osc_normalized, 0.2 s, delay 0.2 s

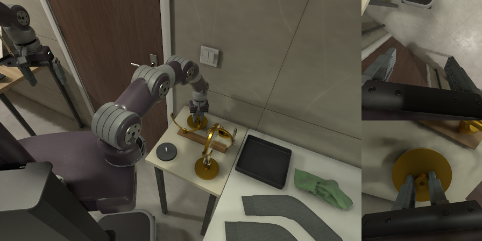R 454 -494 30, -1 0 -100, 0 100 0, 27. L 338 91 419, 0 0 -100, 0 100 0, 94. Base. Camera -332 -322 891, 67 -7 -74, -10 -100 0

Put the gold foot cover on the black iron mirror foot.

[-0.002, -0.002, 0.094, 0.000, 0.000, 0.000, 1.00, 0.000, 0.000, 0.000, 0.000, 0.000, 0.000, -1.00, 0.000, 0.000, 0.000]
